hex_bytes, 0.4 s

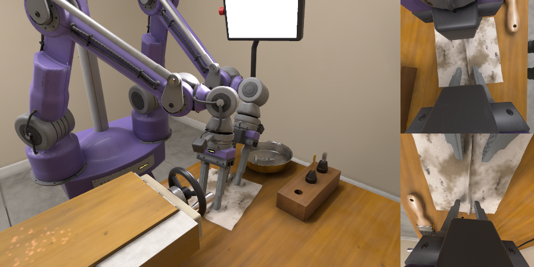R -2 405 469, -18 96 -24, 80 0 -60, 34. L 61 404 552, -30 87 -40, -80 0 60, 27. Camera 420, -3 43 90, 100 6 0

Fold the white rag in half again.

81E7FB7F5800800800A5F7E37FC7EA7FD8077FCDBF
